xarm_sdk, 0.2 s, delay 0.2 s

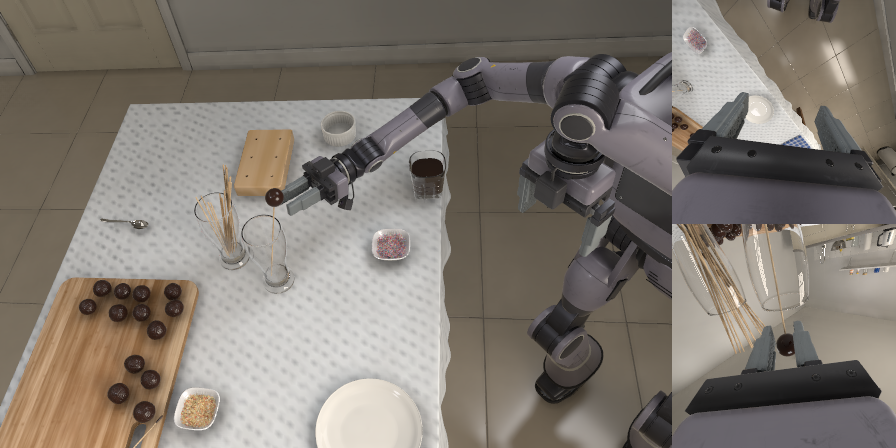R 551 -569 967, 100 -1 8, 1 100 2, 28. L 399 -62 1234, 0 0 -100, 0 100 0, 94. Camera 908 230 1968, -31 -54 -78, -77 62 -12
right.set_servo_cartesian([551.2, -568.7, 966.6, 13.7, 85.5, 13.0])
right.set_gripper_position(253)
left.set_servo_cartesian([398.6, -61.7, 1233.6, -180.0, 0.0, -180.0])
left.set_gripper_position(850)

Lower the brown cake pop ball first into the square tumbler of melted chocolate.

right.set_servo_cartesian([585.2, -567.0, 967.9, 6.0, 82.8, 5.4])
right.set_gripper_position(258)
left.set_servo_cartesian([398.6, -61.6, 1233.6, -180.0, 0.0, -180.0])
